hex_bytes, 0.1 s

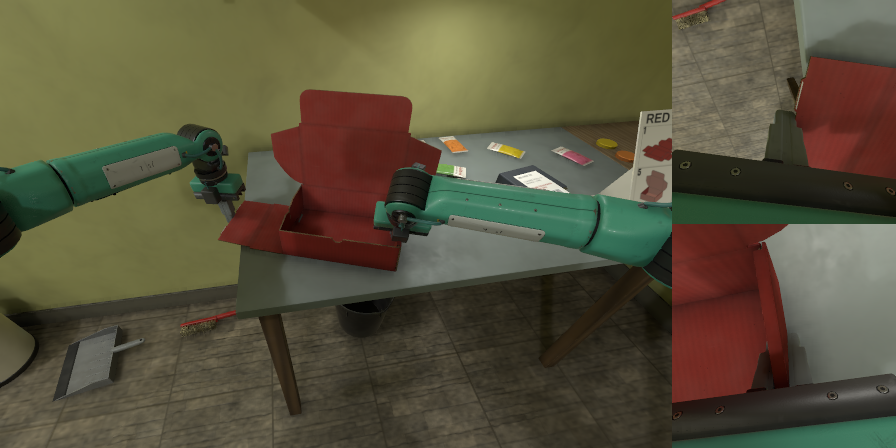R 145 501 509, 10 89 45, 98 -1 -20, 9. L -269 523 591, 9 100 -2, 98 -10 -19, 0. Base. Head 5 43. Camera 527, 0 68 73, 100 0 0

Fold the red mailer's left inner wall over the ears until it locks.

800800800800800800FFF8028157C47E5805802FFF800800800800800
